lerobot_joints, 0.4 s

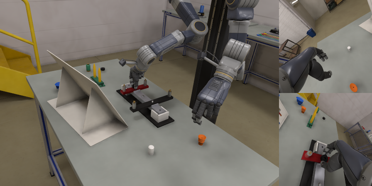R joints 101 -52 -87 68 -89 -90 116, 382 -82 79, 0 -1 -100, -30 -95 1, 20, tips 15 28 124, 25 61 125, 6 64 125, -10 43 56, -22 42 51. L joints 70 12 -36 109 18 -82 -15, 422 399 195, 0 0 -100, -97 -24 0, 44, tips 15 -17 124, 23 -76 126, 6 -76 125, -10 -40 66, -21 -39 59. Torso joints 770. Base. Camera 962 792 635, -50 -71 -50, -83 55 5
{"right_j1.pos": 101.3, "right_j2.pos": -51.6, "right_j3.pos": -87.1, "right_j4.pos": 68.4, "right_j5.pos": -88.6, "right_j6.pos": -90.1, "right_j7.pos": 116.5, "right_grip.pos": 20, "right_thumb_x.pos": 14.6, "right_thumb_y.pos": 27.8, "right_thumb_z.pos": 123.6, "right_index_x.pos": 24.5, "right_index_y.pos": 60.9, "right_index_z.pos": 125.1, "right_middle_x.pos": 6.0, "right_middle_y.pos": 64.0, "right_middle_z.pos": 125.3, "right_ring_x.pos": -10.0, "right_ring_y.pos": 43.3, "right_ring_z.pos": 55.7, "right_little_x.pos": -21.8, "right_little_y.pos": 41.6, "right_little_z.pos": 50.8, "left_j1.pos": 70.2, "left_j2.pos": 11.9, "left_j3.pos": -36.4, "left_j4.pos": 108.9, "left_j5.pos": 18.1, "left_j6.pos": -82.5, "left_j7.pos": -14.7, "left_grip.pos": 46, "left_thumb_x.pos": 15.4, "left_thumb_y.pos": -17.2, "left_thumb_z.pos": 124.5, "left_index_x.pos": 23.4, "left_index_y.pos": -76.4, "left_index_z.pos": 125.9, "left_middle_x.pos": 5.8, "left_middle_y.pos": -76.0, "left_middle_z.pos": 125.0, "left_ring_x.pos": -10.0, "left_ring_y.pos": -39.9, "left_ring_z.pos": 65.8, "left_little_x.pos": -21.1, "left_little_y.pos": -39.0, "left_little_z.pos": 59.2, "t1.pos": 770.0, "forward.pos": 0.0, "left.pos": 0.0, "turn_left.pos": 0.0}

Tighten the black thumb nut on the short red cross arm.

{"right_j1.pos": 100.1, "right_j2.pos": -48.9, "right_j3.pos": -90.2, "right_j4.pos": 69.4, "right_j5.pos": -84.8, "right_j6.pos": -91.6, "right_j7.pos": 115.2, "right_grip.pos": 24, "right_thumb_x.pos": 14.0, "right_thumb_y.pos": 25.3, "right_thumb_z.pos": 123.8, "right_index_x.pos": 24.6, "right_index_y.pos": 63.2, "right_index_z.pos": 124.9, "right_middle_x.pos": 5.5, "right_middle_y.pos": 66.0, "right_middle_z.pos": 125.2, "right_ring_x.pos": -10.2, "right_ring_y.pos": 43.5, "right_ring_z.pos": 55.5, "right_little_x.pos": -21.4, "right_little_y.pos": 41.6, "right_little_z.pos": 50.8, "left_j1.pos": 70.2, "left_j2.pos": 11.9, "left_j3.pos": -36.3, "left_j4.pos": 108.9, "left_j5.pos": 18.2, "left_j6.pos": -82.6, "left_j7.pos": -14.8, "left_grip.pos": 46, "left_thumb_x.pos": 15.5, "left_thumb_y.pos": -17.8, "left_thumb_z.pos": 124.4, "left_index_x.pos": 23.9, "left_index_y.pos": -76.8, "left_index_z.pos": 125.9, "left_middle_x.pos": 5.8, "left_middle_y.pos": -76.8, "left_middle_z.pos": 125.0, "left_ring_x.pos": -10.0, "left_ring_y.pos": -40.0, "left_ring_z.pos": 66.0, "left_little_x.pos": -21.1, "left_little_y.pos": -38.9, "left_little_z.pos": 58.5, "t1.pos": 769.8, "forward.pos": 0.1, "left.pos": 0.0, "turn_left.pos": 0.0}
